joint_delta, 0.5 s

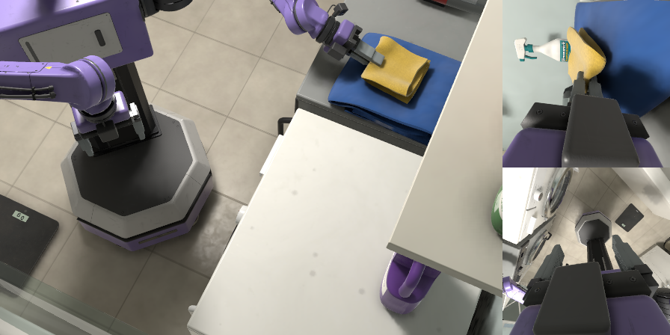R joints 138 10 74 83 101 111 -149, 422 33 297, 0 0 -100, 0 -100 0, 94. L joints 110 146 63 130 -158 -44 -16, 318 666 88, 66 67 -35, -25 -25 -94, 11. Torso joints 705. Camera 1083 123 1448, -40 11 -91, 33 94 -3

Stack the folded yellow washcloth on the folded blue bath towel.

R500500500500500500500501 L486503490504440522542494
